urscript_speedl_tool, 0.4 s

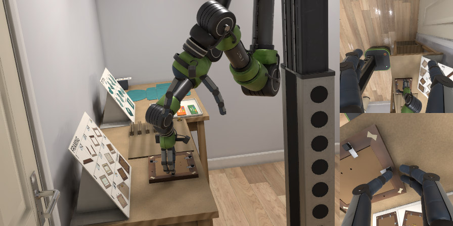R -63 648 1491, 1 100 -1, -24 -1 -97, 14, tips 0 -16 146, 12 15 147, -12 15 147. L 29 310 1071, -2 100 -2, -100 -2 8, 126, tips 0 75 145, 12 -74 147, -12 -74 147. Base. Camera 1502, -3 28 96, 99 11 0

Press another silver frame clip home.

speedl(in_tool([0.011, -0.001, 0.007, 0.02, -0.02, -0.63]), a=5) # right
rq_move(227) # right
set_thumb([0.000, 0.000, 0.000]) # right
set_index([0.000, 0.000, 0.000]) # right
set_middle([0.000, 0.000, 0.000]) # right
speedl(in_tool([0.000, 0.000, 0.000, 0.00, 0.00, 0.00]), a=5) # left
rq_move(0) # left
set_thumb([0.000, 0.000, 0.000]) # left
set_index([0.000, 0.000, 0.000]) # left
set_middle([0.000, 0.000, 0.000]) # left
set_base([0.000, 0.000, 0.000])
